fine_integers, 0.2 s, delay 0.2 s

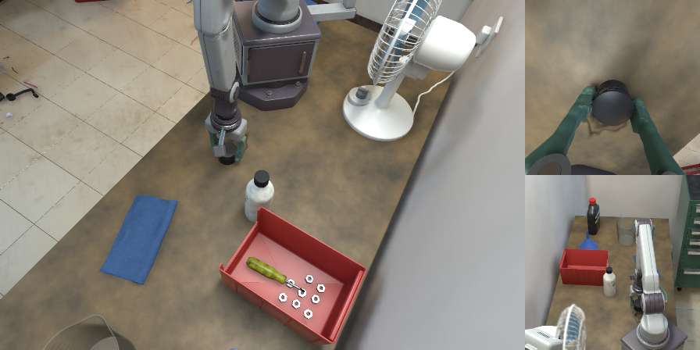R 246 -175 28, 0 0 -100, -57 -82 0, 47. Camera 725 -245 723, -48 17 -86, 23 97 7
24639,-17546,2787,-29955,9459,18,4738

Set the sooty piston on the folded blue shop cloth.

24641,-17543,3584,-29950,9461,19,3747
